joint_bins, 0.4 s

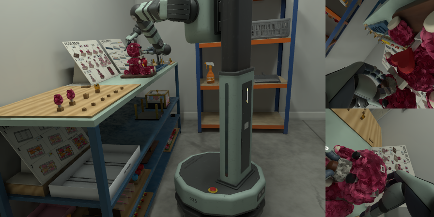R joints 105 -2 34 37 0 -47 -80, 685 0 966, 24 -4 -97, 18 98 1, 60, tips 12 -10 103, 13 89 104, 6 37 63, -8 34 55. L joints 98 -2 41 99 -16 88 -146, 578 -22 943, 88 48 1, -48 88 -1, 19, tips 13 -22 105, 21 -53 105, 5 -53 105, -9 -37 47. Torso joints 712. Base. Camera -654 1120 1026, 66 -69 -28, -73 -68 -7

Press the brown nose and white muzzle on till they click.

128 128 128 129 128 128 128 190 128 128 128 128 128 128 128 128 128 128 128 128 128 128 128 128 128 128 128 143 128 136 128 127 118 128 128 118 128 128 131 134 128 128 128 128
